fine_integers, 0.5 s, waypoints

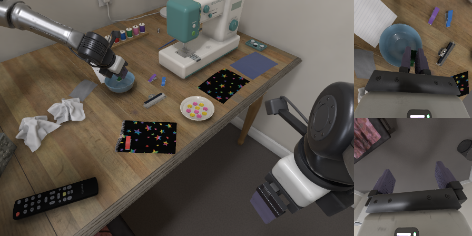R 507 -353 269, 6 3 -100, 95 -30 4, 94. L 596 296 98, 50 18 -85, 33 -95 -1, 14. Base. Camera 284 -330 590, 47 48 -74, 73 -69 2
50701,-35300,26880,25227,18551,982,9400,59619,29645,9778,-28880,-4814,-8357,1354,0,0,0

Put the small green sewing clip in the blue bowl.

50685,-35302,26886,25223,18550,964,9400,60215,34441,8294,-29200,-3893,-8416,0,0,21,0
